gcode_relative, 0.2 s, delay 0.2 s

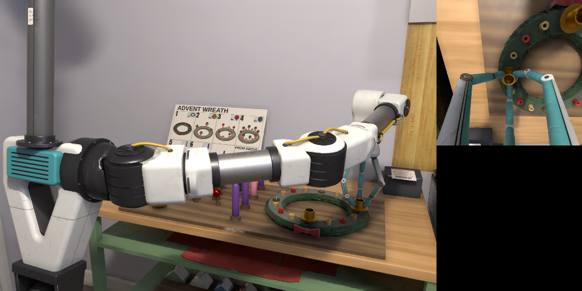R 590 -625 919, 0 0 -100, 47 88 0, 22, tips 0 -18 198, 15 7 199, -15 10 199. Base. Camera -540 -656 1371, 89 38 -25, 39 -92 -1

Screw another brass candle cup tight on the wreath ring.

G91 G1 X-0.4 Y-0.4 Z0.3 A0.2 B0.3 C-22.6 S7.9
M100 (index) -1.2 2.8 0.0
M100 (middle) -0.7 -1.1 -0.2
